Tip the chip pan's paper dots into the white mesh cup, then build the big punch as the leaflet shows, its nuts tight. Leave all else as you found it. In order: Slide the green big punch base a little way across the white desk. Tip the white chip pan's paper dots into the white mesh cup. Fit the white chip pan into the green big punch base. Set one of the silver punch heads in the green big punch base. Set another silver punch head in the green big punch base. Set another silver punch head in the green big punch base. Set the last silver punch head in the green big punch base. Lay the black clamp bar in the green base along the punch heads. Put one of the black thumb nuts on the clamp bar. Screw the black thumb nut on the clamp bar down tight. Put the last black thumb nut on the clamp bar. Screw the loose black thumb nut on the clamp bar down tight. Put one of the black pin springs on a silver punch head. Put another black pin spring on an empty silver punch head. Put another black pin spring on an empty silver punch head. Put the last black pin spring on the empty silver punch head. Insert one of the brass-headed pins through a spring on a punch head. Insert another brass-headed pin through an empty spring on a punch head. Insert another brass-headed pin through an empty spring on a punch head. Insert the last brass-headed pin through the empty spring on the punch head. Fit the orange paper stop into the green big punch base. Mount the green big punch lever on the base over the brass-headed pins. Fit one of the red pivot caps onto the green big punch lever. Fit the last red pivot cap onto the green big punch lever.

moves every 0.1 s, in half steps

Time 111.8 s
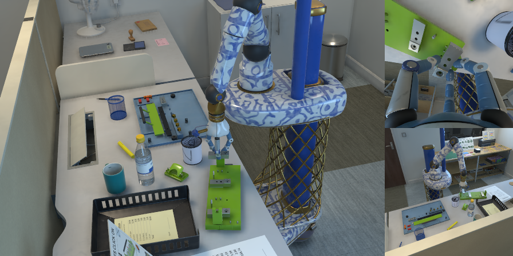C532 R511748591501600497510503599024t500474647i512511645m485511644e539611615

R513562483497496500500
R502556499
R498536501
R498516501
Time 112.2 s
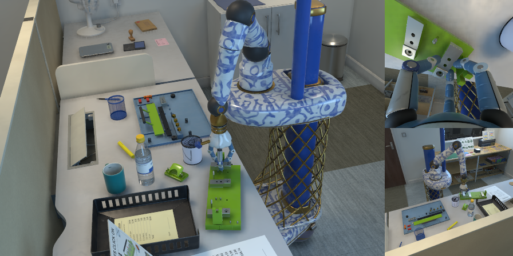C532 R512759590502600497509503600024t500474647i512511645m486511644e532619609

hold
hold
hold
hold
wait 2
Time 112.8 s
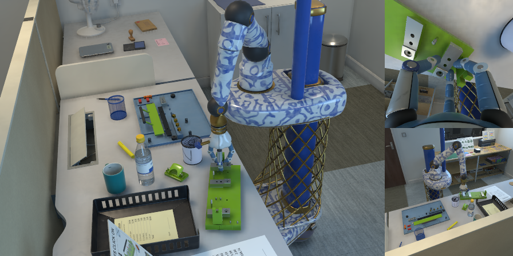C532 R511759590502600496509503599024t500474647i512511645m486511644e531619609

R500502503500498500500
R499504506498498501500
R501506504
R500506503
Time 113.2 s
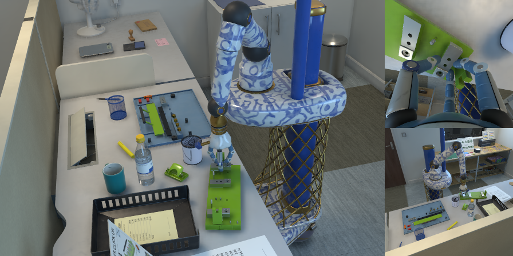C532 R511760591501600496509504600024t500474647i512511645m486511644e530620609

R501510502
R501512502499500498500
R498514501
R500512500
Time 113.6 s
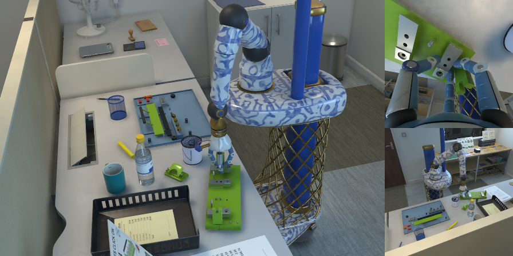C532 R511763591502600495508504600024t500474647i512511645m486511644e527622609

R500508500
hold
hold
R500502500
R500504500
